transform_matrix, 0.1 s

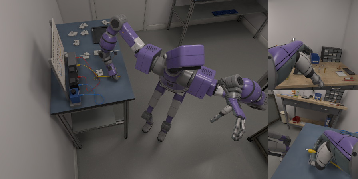R 127 -407 12, -25 32 -91, 79 62 0, 2, tips 18 33 106, 19 57 108, 6 43 74, -10 40 66. L 416 342 454, 77 -17 -61, -50 -76 -41, 96, tips 15 12 123, 21 -106 124, 4 -106 125, -13 -107 122. Base. Camera 899 147 1172, -52 -27 -81, -51 86 4
right matrix: -0.565 0.785 -0.253 0.127 0.718 0.619 0.319 -0.407 0.407 -0.002 -0.913 0.012; gripper: 0.002; thumb: 0.018 0.033 0.106; index: 0.019 0.057 0.108; middle: 0.006 0.043 0.074; ring: -0.010 0.040 0.066
left matrix: 0.401 -0.495 0.771 0.416 -0.623 -0.764 -0.168 0.342 0.672 -0.413 -0.615 0.454; gripper: 0.096; thumb: 0.015 0.012 0.123; index: 0.021 -0.106 0.124; middle: 0.004 -0.106 0.125; ring: -0.013 -0.107 0.122
base: 0.000 0.000 0.000

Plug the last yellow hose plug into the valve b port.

right matrix: -0.650 0.698 -0.301 0.128 0.641 0.716 0.275 -0.408 0.408 -0.014 -0.913 0.034; gripper: 0.000; thumb: 0.019 0.046 0.099; index: 0.021 0.045 0.101; middle: 0.006 0.043 0.071; ring: -0.010 0.040 0.063
left matrix: 0.401 -0.496 0.770 0.416 -0.623 -0.764 -0.168 0.342 0.672 -0.412 -0.615 0.454
